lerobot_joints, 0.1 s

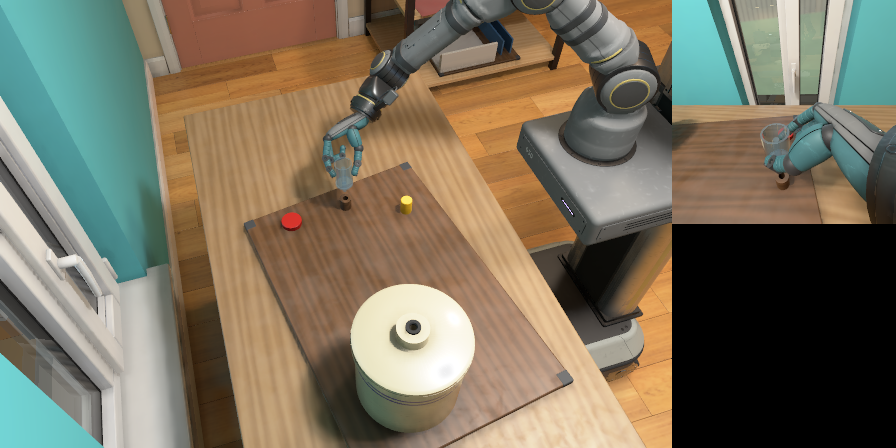R joints 22 39 -5 99 91 49 -65, 576 -61 914, 17 74 -65, 97 -22 0, 17, tips 13 18 104, 13 59 105, 5 37 55. Torso joints 530. Base. Camera 770 701 1742, -14 -61 -78, -96 28 -5
{"j1.pos": 21.6, "j2.pos": 38.6, "j3.pos": -5.4, "j4.pos": 99.5, "j5.pos": 91.1, "j6.pos": 48.9, "j7.pos": -65.5, "grip.pos": 22, "thumb_x.pos": 12.9, "thumb_y.pos": 17.6, "thumb_z.pos": 104.3, "index_x.pos": 12.8, "index_y.pos": 58.6, "index_z.pos": 104.9, "middle_x.pos": 5.4, "middle_y.pos": 36.6, "middle_z.pos": 55.1, "t1.pos": 530.3, "forward.pos": 0.0, "left.pos": 0.0, "turn_left.pos": 0.0}

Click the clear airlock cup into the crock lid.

{"j1.pos": 21.5, "j2.pos": 38.4, "j3.pos": -5.4, "j4.pos": 99.5, "j5.pos": 90.8, "j6.pos": 49.0, "j7.pos": -65.2, "grip.pos": 3, "thumb_x.pos": 13.9, "thumb_y.pos": 35.5, "thumb_z.pos": 99.4, "index_x.pos": 15.0, "index_y.pos": 41.7, "index_z.pos": 100.1, "middle_x.pos": 5.4, "middle_y.pos": 37.7, "middle_z.pos": 52.3, "t1.pos": 530.3, "forward.pos": 0.0, "left.pos": 0.0, "turn_left.pos": 0.0}
